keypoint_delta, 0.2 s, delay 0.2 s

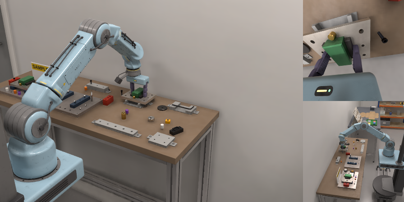R -88 698 1553, 0 100 0, -85 0 53, 59. Base. Camera 743, 0 43 90, 100 0 0

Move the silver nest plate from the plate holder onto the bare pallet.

R500495500496500502504500497
